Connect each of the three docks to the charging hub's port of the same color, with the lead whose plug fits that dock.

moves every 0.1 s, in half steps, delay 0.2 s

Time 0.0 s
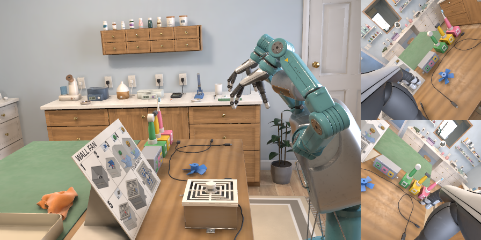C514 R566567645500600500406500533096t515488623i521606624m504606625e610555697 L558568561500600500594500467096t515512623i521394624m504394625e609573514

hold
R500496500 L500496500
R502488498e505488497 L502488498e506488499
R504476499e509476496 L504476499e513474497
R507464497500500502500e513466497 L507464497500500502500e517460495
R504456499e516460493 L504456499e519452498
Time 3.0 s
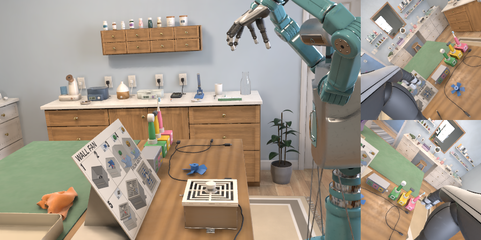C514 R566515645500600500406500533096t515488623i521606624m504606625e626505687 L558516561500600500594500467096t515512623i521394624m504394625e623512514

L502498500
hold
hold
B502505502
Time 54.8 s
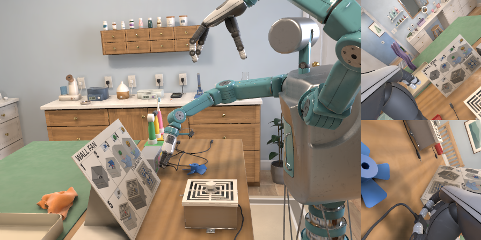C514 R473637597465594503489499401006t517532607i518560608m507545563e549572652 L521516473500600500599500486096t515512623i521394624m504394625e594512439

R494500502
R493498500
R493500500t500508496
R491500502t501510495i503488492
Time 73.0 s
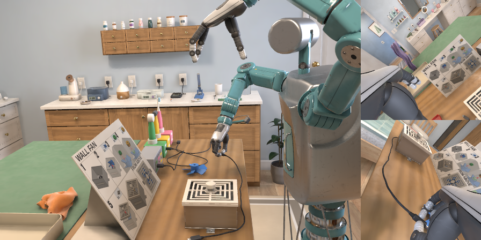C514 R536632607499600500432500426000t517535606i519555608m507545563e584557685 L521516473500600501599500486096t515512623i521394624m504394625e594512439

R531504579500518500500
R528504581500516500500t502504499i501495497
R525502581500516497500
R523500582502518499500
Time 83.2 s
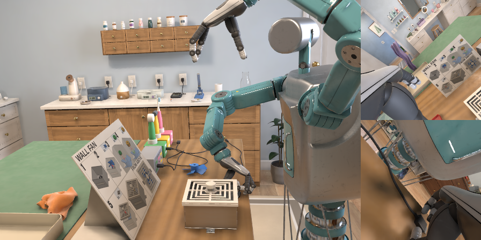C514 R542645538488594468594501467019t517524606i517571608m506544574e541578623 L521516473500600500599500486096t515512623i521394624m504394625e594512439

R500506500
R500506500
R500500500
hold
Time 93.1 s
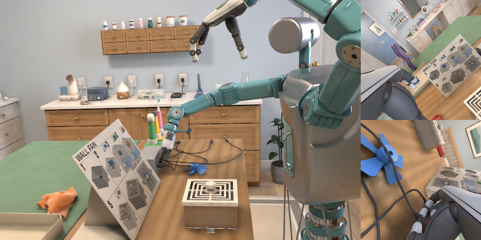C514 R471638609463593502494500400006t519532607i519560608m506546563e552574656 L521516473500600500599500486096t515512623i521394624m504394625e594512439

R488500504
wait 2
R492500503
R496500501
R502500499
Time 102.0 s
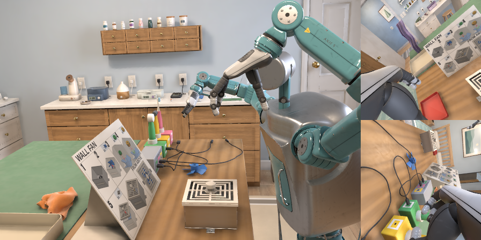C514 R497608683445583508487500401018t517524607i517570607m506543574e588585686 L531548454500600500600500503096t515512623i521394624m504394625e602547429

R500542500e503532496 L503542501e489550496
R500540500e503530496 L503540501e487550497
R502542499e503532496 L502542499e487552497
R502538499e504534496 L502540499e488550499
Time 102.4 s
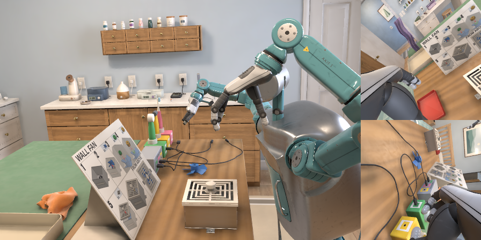C514 R497617683445583508486500401018t517524607i517570607m506543574e589592685 L531557454500600500600500503096t515512623i521394624m504394625e600559428

R503530501501500502500e502534495 L504532500e489546501
R503518501e503526496 L505520502501500502500e493532504
R503508501e499514498 L505508502
L504500500
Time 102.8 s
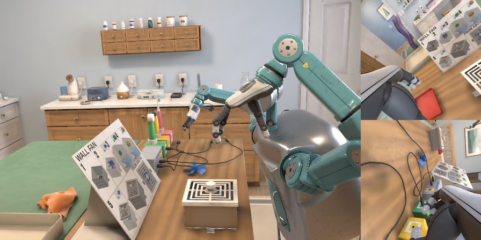C514 R497623683444583508486500401018t517524607i517570607m506543574e589598684 L531564454500600500600500503096t515512623i521394624m504394625e598568428

L502500499
R500502500
hold
hold
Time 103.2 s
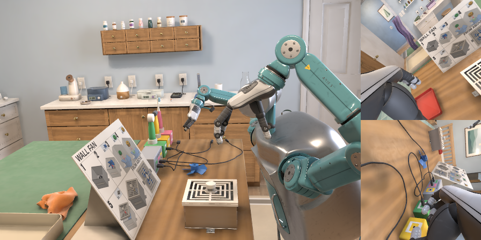C514 R497623683444583508487500401018t517524607i517570607m506543574e589599684 L532564454499600500600501503096t515512623i521394624m504394625e598568429

E495494
E481475
E465455
E459447
E468459
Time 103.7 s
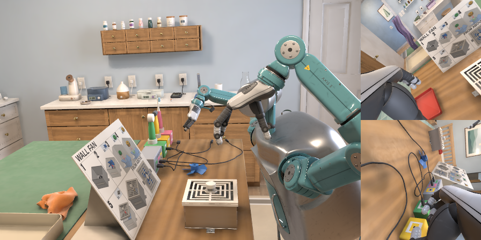C514 R497623683444583508487500401018t517524607i517570607m506543574e589599684 L532564454499600500600500503096t515512623i521394624m504394625e598568429

hold
hold
hold
hold
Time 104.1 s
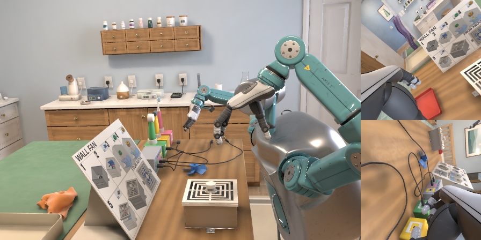C514 R497623683444583508487500401018t517524607i517570607m506543574e589599684 L532564454500600500600500503096t515512623i521394624m504394625e598568429

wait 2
R487510512t500503499i500498500
R473518525t501508499i501493500
R459528535t500512500i501489501
R454532542500502503500i501490500
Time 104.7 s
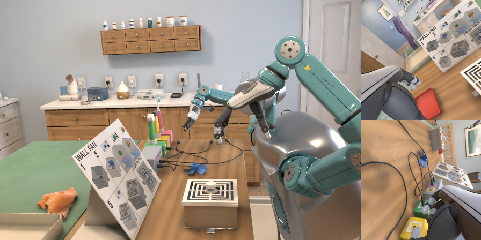C514 R496624684444583508487500401016t517525606i517569607m506543574e586600685 L532564454499600501600501503096t515512623i521394624m504394625e598568429

R452538543t500506500i500495500
R453540540t500494499i500499499
R460540530t501497498i501495498m500500498
R471540519t500499500i500498500m500501500
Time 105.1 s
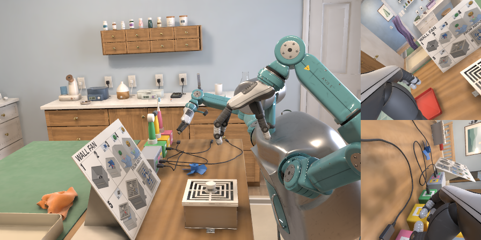C514 R487631693443582508486500401000t517536607i518559608m506543574e574606686 L532564454499600501600501503096t515512623i521394624m504394625e598568429

R484534509
R492528503t500504501m500500501
R497522500t500502499i500498499
R500518500t501506497i501494497m500500497
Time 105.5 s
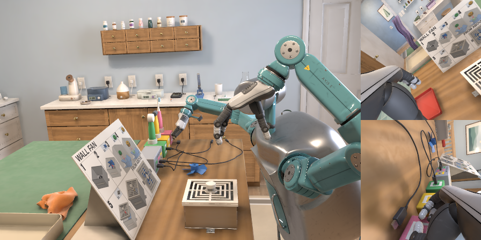C514 R481639696443582508486500401002t518534606i518557608m506544574e570608685 L532564454499600501600501503096t515512623i521394624m504394625e598568429

R500516500t500500499i500499500m500500501
R500516500t500500501i500502501m500500501
R500514500
R500510500
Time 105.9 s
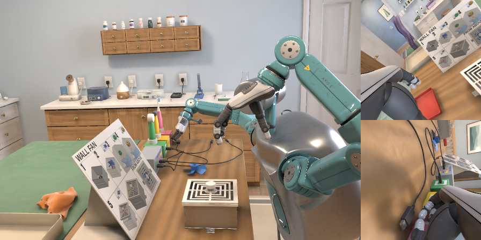C514 R481643696443582508486500401000t518537605i519554607m506543573e570608685 L532564454499600500600500503096t515512623i521394624m504394625e598568429

R500506500
R500504500
R504502499
R510500497
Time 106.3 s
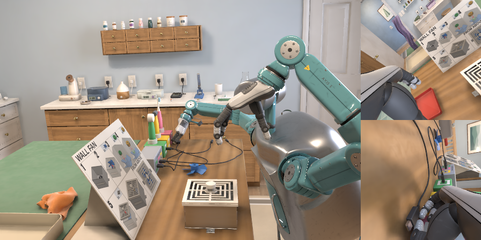C514 R481645696443582508486500401000t518537606i519557608m506543574e571609685 L532564454500600500600500503096t515512623i521394624m504394625e598568429

R518498497
R525500497
R530500497
R535500497
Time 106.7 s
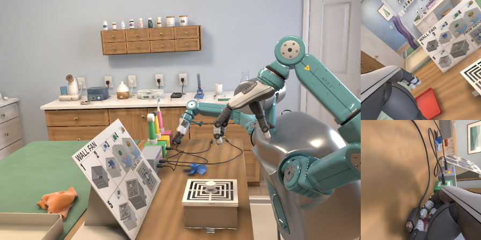C514 R484645696443582508486500401000t518537606i519557608m506543574e575606686 L532564454500600500600500503096t515512623i521394624m504394625e598568429

R535502494
R534502495
R528500497
R523500498
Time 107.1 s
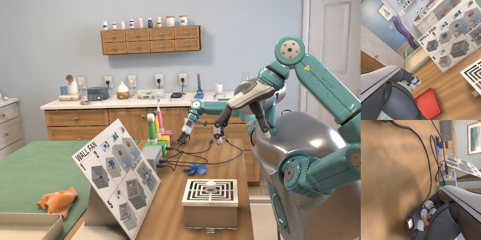C514 R490645695443582508486500401000t518537606i519557608m506543574e582601685 L532564454500600500600500503096t515512623i521394624m504394625e598568429

R515500497500500500500
R509498498
R500488500
R496476501
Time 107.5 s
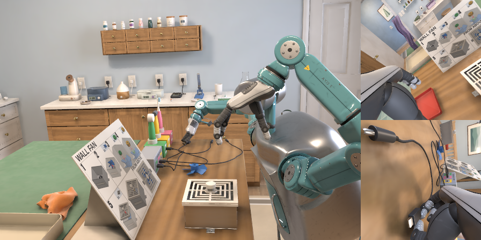C514 R495645694443582508486500401000t518537606i519557608m506543574e586599685 L532564454500600500600500503096t515512623i521394624m504394625e598568429

R496460501
R500454500
R502468499
R500488500
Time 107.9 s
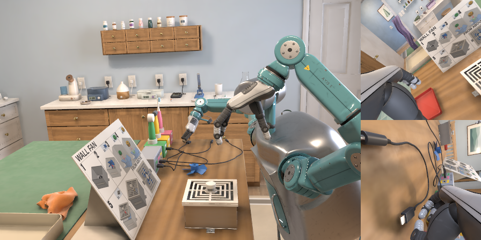C514 R494639694443582508486500401000t518537606i519557608m506543574e585599685 L532564454500600500600500503096t515512623i521394624m504394625e598568429

hold
hold
hold
E503503
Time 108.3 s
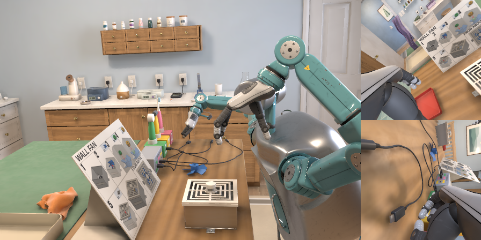C514 R494636694443582508486500401000t518537606i519557608m506543574e585599685 L532564454500600500600500503096t515512623i521394624m504394625e598568429

E508508
E511511
hold
hold
hold
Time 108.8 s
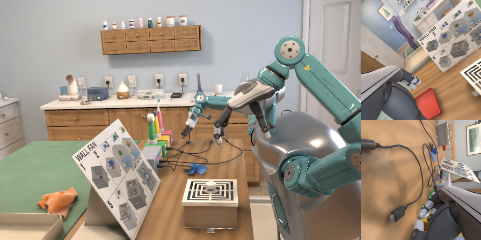C514 R494636694443582508486500401000t518537606i519557608m506543574e585599685 L532564454500600500600500503096t515512623i521394624m504394625e598568429

hold
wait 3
R502498499499512498500t500496500i499505500
R506496498498524497500t499491500i498510500
R508496497499536496500t499490499i498513500
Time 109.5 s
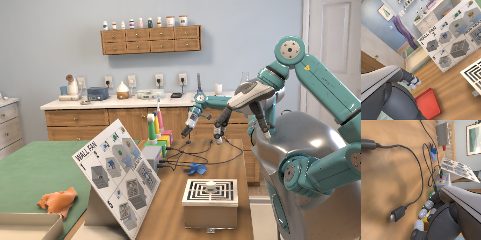C514 R494636694444582510483500401000t518536606i519558608m506543574e586599685 L532564454500600500600500503096t515512623i521394624m504394625e598568429

R505496497498546494500t499491501
R503496498497554492500t500494501
R502496499496560493500
R503496498496560493500
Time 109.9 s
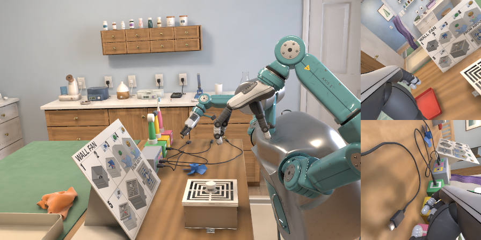C514 R496635695453585525453500412017t517525607i517570608m506543574e594592682 L532564454500600500600500503096t515512623i521394624m504394625e598568429

R503496498494560494500
R502496499494560494500
R501496502493560497500
R500496500493560497500e464390443
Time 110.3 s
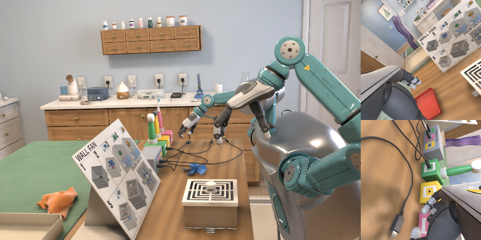C514 R497635695472588539420501440019t517523607i517571608m506543574e596578677 L532564454500600500600500503096t515512623i521394624m504394625e598568429

R502496499492560498500
R502496499492560498500
R503498501492558498500e421414418
R500498500493548500500e450456452
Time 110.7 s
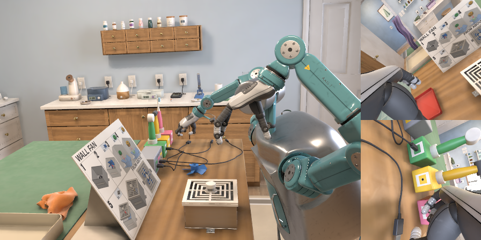C514 R498634695491590542402500479019t517523607i517571608m506543574e585555662 L532564454499600500600501503096t515512623i521394624m504394625e598568428

R501500502494536502500e480486482
R502500503494532502500e492498496
R501498502496532501500e492498498
R501498502496538501500e489498498
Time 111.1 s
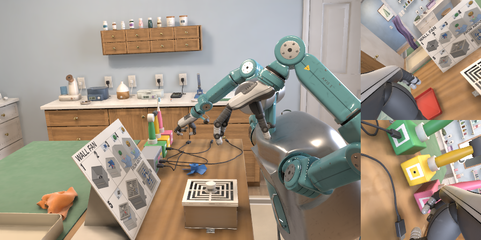C514 R499634695503592539400500507019t517523607i517571608m506543574e578549656 L532564454500600500600500503096t515512623i521394624m504394625e598568428

R502498503494546502500e488504503
R502500503494546502500e492510510
R505502504495538503500e498512516
R508506504497526502500e503512515
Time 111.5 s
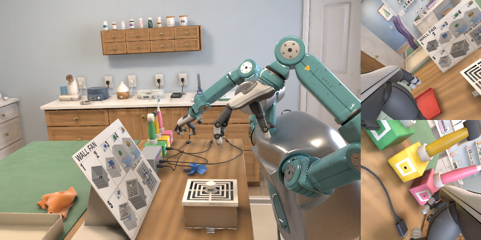C514 R500634696513593533407500536019t517523607i517571608m506543574e576550657 L532564454500600501600500503096t515512623i521394624m504394625e598568428

R511510505498514501500e506512515
R509516503e507514517
R507518500500502500500e508514519
R504514499
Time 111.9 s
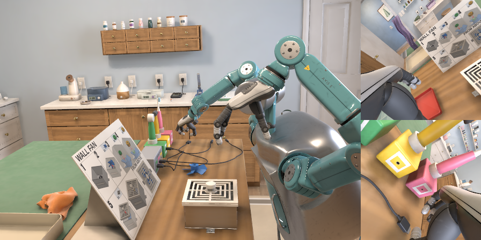C514 R502636696516594530412500548019t517523607i517571608m506543574e577553660 L532564454500600500600500503096t515512623i521394624m504394625e598568428

hold
hold
hold
hold
R500504500e502508506
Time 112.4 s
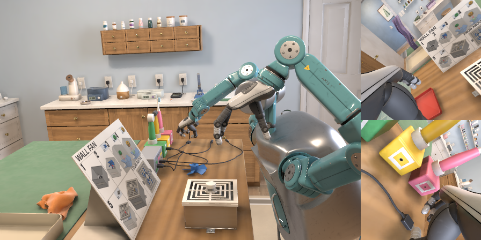C514 R502638696516594530412500548019t517523607i517571608m506543574e578554662 L532564454500600500600500503096t515512623i521394624m504394625e598568428

R499508498e505514514
R499510498e507516517
R499510498e506516515
R499512496e504518517
R497512495e502518518
